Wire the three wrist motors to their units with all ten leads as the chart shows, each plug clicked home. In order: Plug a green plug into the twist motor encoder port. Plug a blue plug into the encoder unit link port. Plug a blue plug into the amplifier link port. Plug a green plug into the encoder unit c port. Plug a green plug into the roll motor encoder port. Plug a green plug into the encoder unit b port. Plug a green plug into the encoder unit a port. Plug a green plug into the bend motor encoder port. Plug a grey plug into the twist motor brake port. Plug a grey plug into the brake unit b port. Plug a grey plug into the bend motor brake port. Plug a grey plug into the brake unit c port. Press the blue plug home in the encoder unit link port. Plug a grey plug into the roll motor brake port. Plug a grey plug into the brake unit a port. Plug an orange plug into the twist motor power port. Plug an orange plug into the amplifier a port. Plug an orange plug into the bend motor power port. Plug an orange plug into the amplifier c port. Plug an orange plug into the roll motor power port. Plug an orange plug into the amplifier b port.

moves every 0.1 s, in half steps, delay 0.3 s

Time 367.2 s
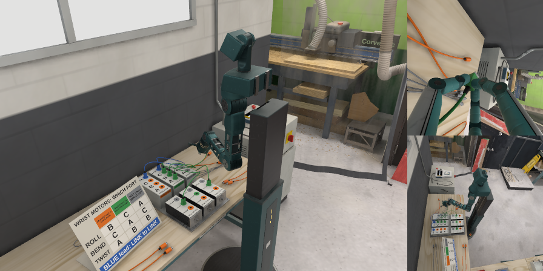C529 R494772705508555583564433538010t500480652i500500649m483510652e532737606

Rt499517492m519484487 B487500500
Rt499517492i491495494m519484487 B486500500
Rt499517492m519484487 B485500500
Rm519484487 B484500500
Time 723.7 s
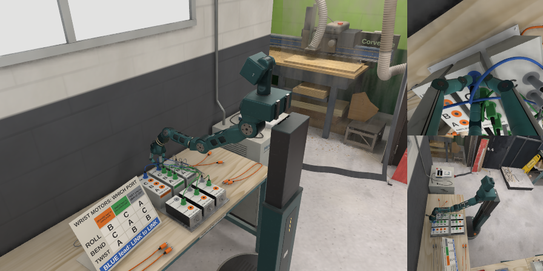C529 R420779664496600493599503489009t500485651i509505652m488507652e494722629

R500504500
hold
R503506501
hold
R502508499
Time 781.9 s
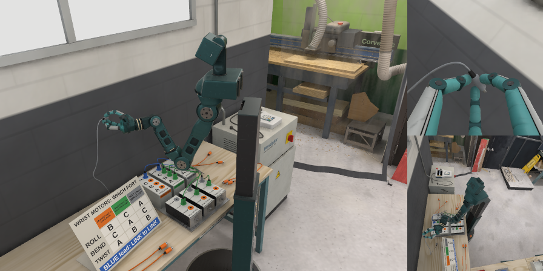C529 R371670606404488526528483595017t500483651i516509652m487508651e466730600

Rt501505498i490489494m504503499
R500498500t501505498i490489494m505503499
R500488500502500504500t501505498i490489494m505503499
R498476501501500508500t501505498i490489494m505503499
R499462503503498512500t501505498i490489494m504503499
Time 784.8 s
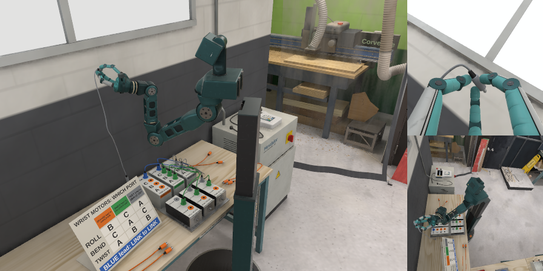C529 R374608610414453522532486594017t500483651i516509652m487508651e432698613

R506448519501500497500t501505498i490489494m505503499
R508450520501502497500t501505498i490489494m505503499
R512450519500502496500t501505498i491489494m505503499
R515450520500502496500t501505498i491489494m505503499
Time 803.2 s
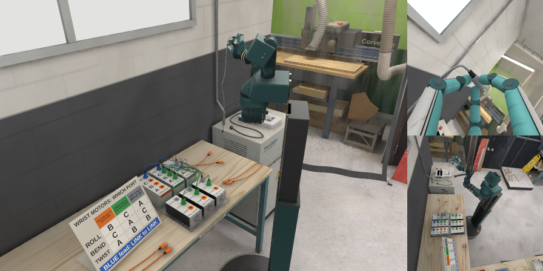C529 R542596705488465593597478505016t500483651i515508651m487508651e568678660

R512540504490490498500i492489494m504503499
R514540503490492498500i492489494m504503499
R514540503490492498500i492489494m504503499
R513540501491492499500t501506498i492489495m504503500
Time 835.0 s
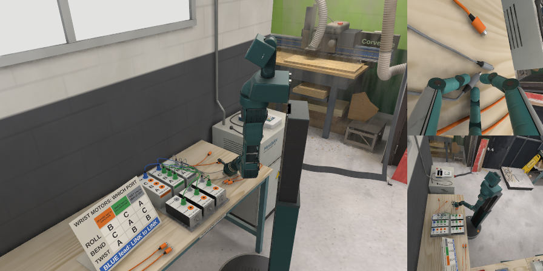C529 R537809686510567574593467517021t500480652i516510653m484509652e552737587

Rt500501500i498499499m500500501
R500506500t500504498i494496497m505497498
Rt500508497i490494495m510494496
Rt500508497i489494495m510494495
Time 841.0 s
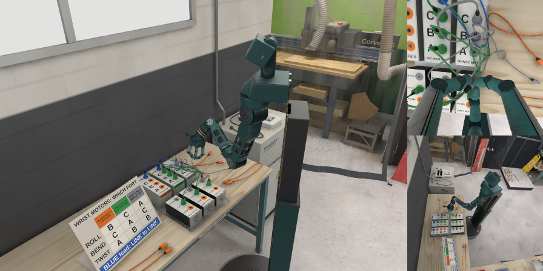C529 R478755650482598509590512542010t500484652i507504649m487507651e536732604

R469490457485496500500m504496498
R469492457483496501500m505496497
R470496454483496501500m505496497
R470502454482496499500m505496498
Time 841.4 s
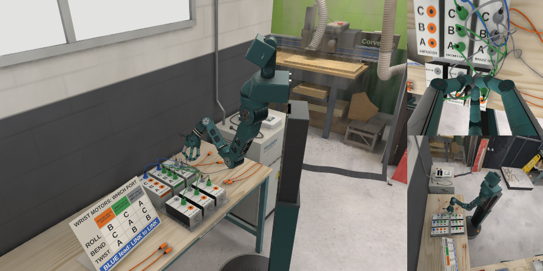C529 R471752641482598497588518544010t500484652i507504649m487508651e533731605

R472504453482494499500m504496498
R473506451482494499500m504496498
R474508452482496499500m505496497
R475512454480496498500m505496497
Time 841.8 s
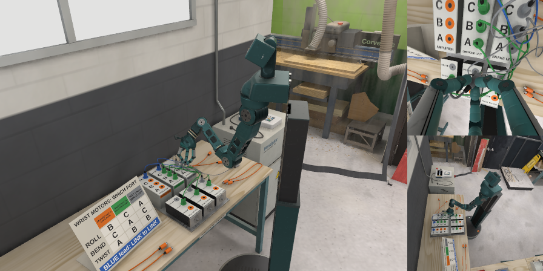C529 R465751631483597485587522544010t500484652i507504649m487507651e530731605

R475516456479496496500m505496497
R479518459481496497500m504496498
R485512474488498498500m504496498
R496506491m504496498
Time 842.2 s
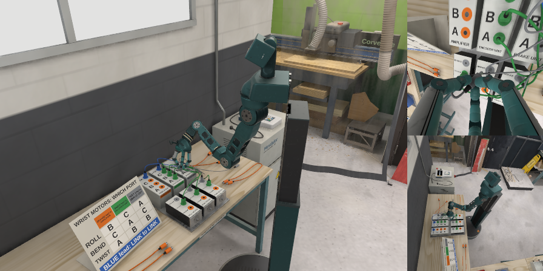C529 R459753620485595471586527544010t500484652i507504649m487507651e527730604

Rm505496497
Rm505496497
Rm505496497
Rm504496498
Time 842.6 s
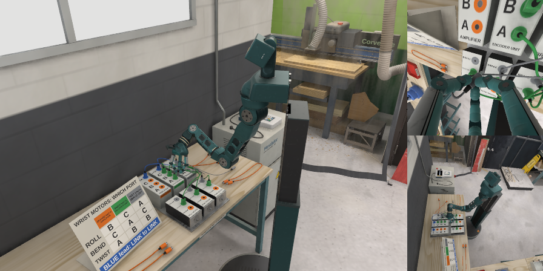C529 R456756614488592462586529543010t500484652i507504649m487508652e526730603

R494506492496500500500m504496498
R487518475486500497500m504496498
R485528463480500493500m504496497
R485534463477500492500m505496497
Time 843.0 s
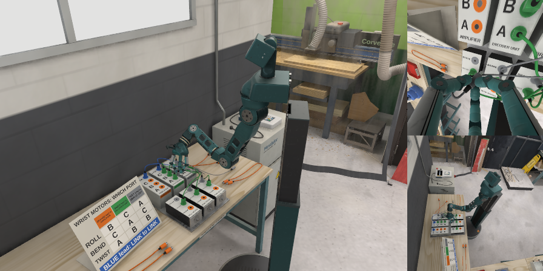C529 R456756615488592462586529543010t500484652i507504649m487507651e526730603

R486538467475504493500m504496497
R488540470475506491500m504496498
R492542475475508491500m504496498
R495542478476510490500m504496498
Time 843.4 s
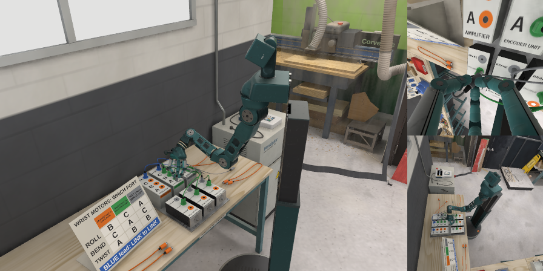C529 R454761608491587451587531539010t500484652i507504649m487507651e524730603

R499536483480510493500m505496498
R502524488487508495500t500506498i498499500m506495497
R502512495494506496500t500507497i497498499m508494496
R501504497497502499500t500505498i499500500m504496497
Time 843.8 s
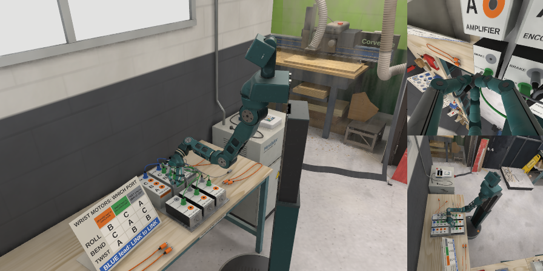C529 R452770602494577436591530528010t500484652i507504649m487508651e523729603

Rt500506498i499499499m506495497
Rt500507497i498499499m508494496
Ri497498498m508493495
R500502500m508493495
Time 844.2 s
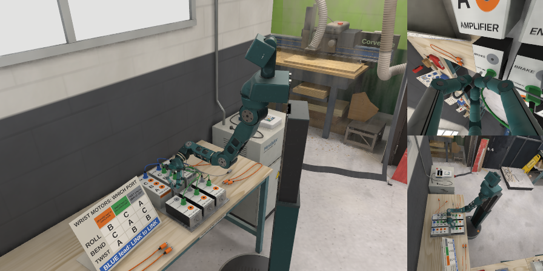C529 R452773600494572431593529523009t500484652i507504649m487507652e524729603

R500506500503502501500i498499499m508494496
R501510502503502503500i499500500m507494496
R503510501503502503500m507494496
R503510501503502503500m507494496
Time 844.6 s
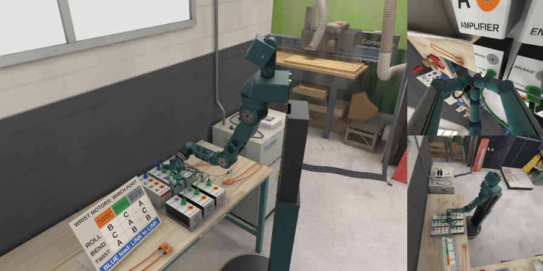C529 R452773600494572431593530523008t500484652i506503648m487507652e524729603

R501512502503504503500m507494496
R501512502503504503500m507493496
R502510499m507493496
R502510499503502503500m507493496
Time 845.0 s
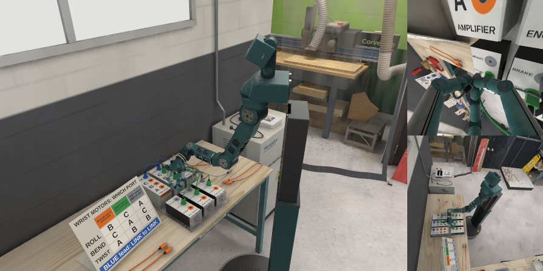C529 R452775600491574433592531522008t500484652i506503649m487507652e525730602

R502510499503502503500m507493496
R501510502503502503500m507493496
R501510502m507493496
R500510500m507493496
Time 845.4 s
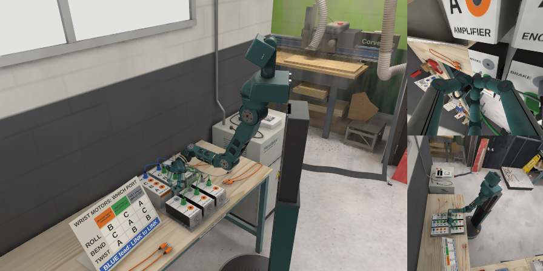C529 R453778601488575435592532521008t500484652i506503649m487507652e527731601

R500508500m507493496
R500506500m506493496
R500508500i500501500m507493496
R500508500m507493496
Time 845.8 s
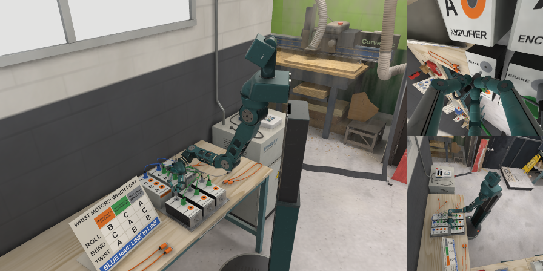C529 R453780601487576436592533521008t500484652i506503649m487507652e527731600

R500508500m507493496
R500508500m507493495
R500506500t500505498i503502502m504494497
R500504500i503502502m504494497
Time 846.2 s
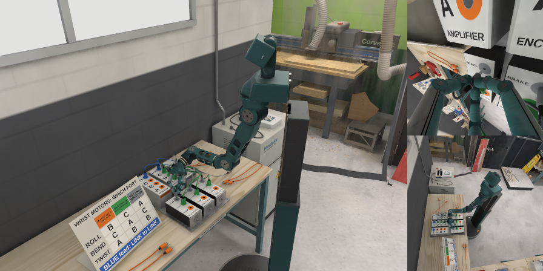C529 R453781601487576436592533521008t500484652i506503649m487507652e527731600

Ri501501500m504495497
R500500500m504495498
Rm504495498
R500500500m504495498
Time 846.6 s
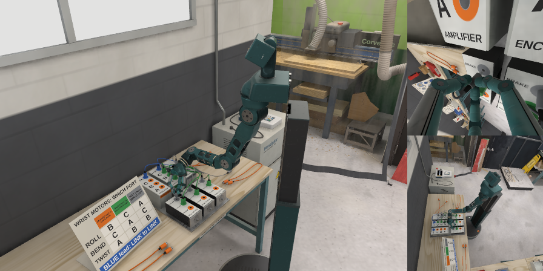C529 R453783601487576436592533521010t500484652i508505650m487508652e527731601

R500502500i500500501m505495497
Rm505495497
R500502500m505495497
R500504500m505495497
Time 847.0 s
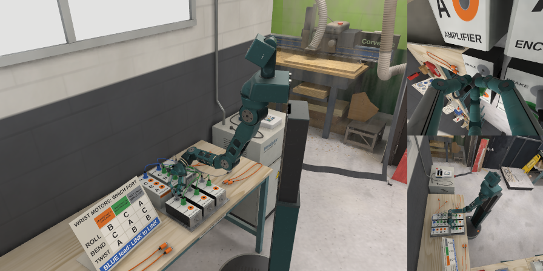C529 R453783601487576436592533521010t500484652i508504649m487508652e527731601

Rm505495497
R500502500m505495497
Rm505495497
R500502500m505495497
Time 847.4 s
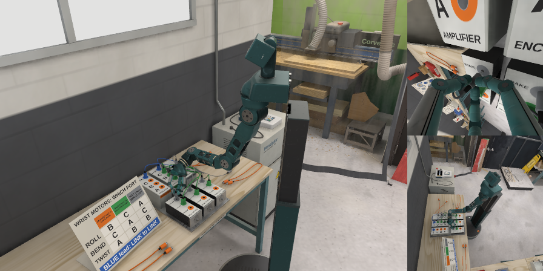C529 R453783601487576436592533521010t500484652i508504650m487508652e527731601

Rm505495497
R500502500m505495497
Rm505495497
R502502499m505495497
R500502500m505495497
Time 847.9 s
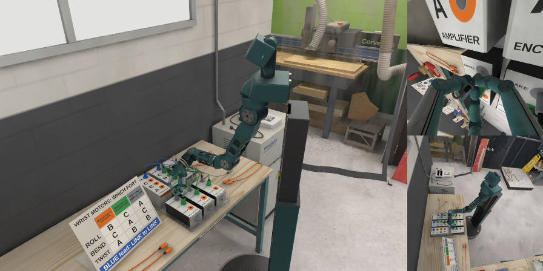C529 R453784601487576436592533521010t500484652i508504650m487508652e527731601

R500504500m505495497
R500504500m505495497
R500504500m505495497
R500504500m505495497
Rm505495497
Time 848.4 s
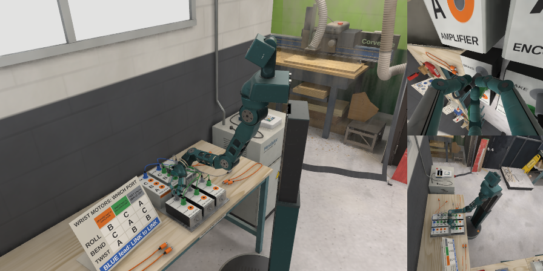C529 R453785601487576436592533521010t500484652i508504650m487508652e526731601

R501502497t500504498m505496498
R501504497m505496498
Rm505496497
R500504500t500505497i499499499m506495496
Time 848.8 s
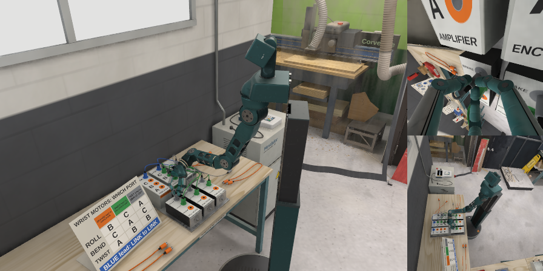C529 R453785601487576436592533521010t500484652i508504650m487508652e526731601

Rt500506497i498499498m507494496
R501504502t500507497i497498498m508493496
Rt500508497i496498498m509493495
R500500500t499509496i496498498m510492494
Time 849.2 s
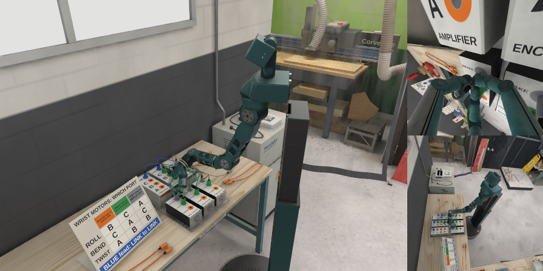C529 R453786601487576436592533521010t500484652i508504650m487508652e526731601

Rt499510495i496498497m510491493
Rm510491493
Ri496498498m510491494
Rt499509496m510491494
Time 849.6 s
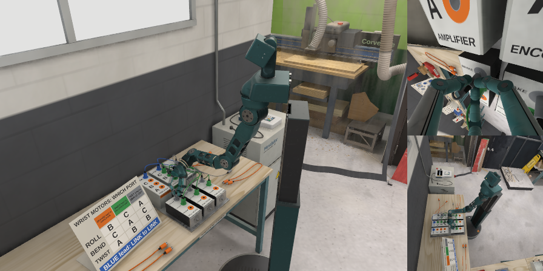C529 R453786601487576436592533521008t500484652i506503649m487507652e526731601

Rt499509496m510491494
Rt499508496i498499499m509492494
Rt499507497i501501501m507493496
Rm507493496
Rt499507497m507493496
R500502500t499506497i501501501m507493496
R500504500t500504498i503502501m504495497
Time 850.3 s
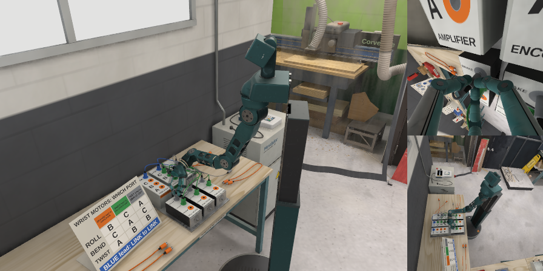C529 R453786601487576436592533521008t500484652i506503649m487507652e526731601

Rt500505498i501501500m505495497
R499504498i499499499m506494496
R499506498t500507497i497498498m507493496
Rt500508497i496498498m508493496
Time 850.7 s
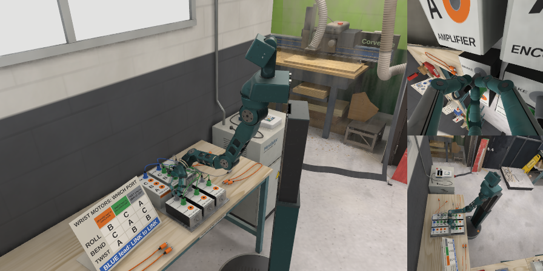C529 R453786601487576436592533521010t500484652i508505650m487507651e526731601

R500506500t500509496i496497498m509492495
Rt499510496i495497498m510491494
R500506500m510491493
Rt499510495m510491493
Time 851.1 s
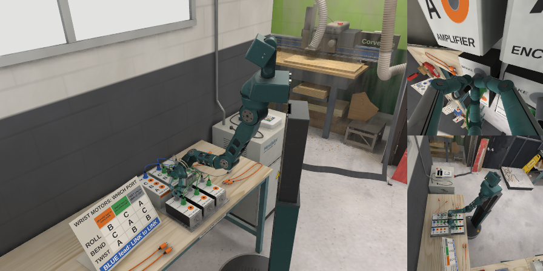C529 R453786601487576436592533521009t500484652i506504649m487507651e526731601

R501508497t499510495i496498497m510491494
Rt499510495m510491494
R500508496m510491494
Rt499509496m510491494
